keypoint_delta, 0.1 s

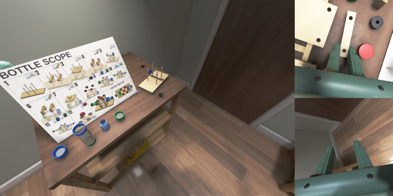R 576 275 172, 25 64 73, 38 63 -68, 38. L -492 442 430, 28 90 34, 76 0 -65, 15. Base. Head 3 48. Camera 1219, 0 74 67, 100 0 0

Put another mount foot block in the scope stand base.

R500500500 L500489500488499510512499490 B500500500
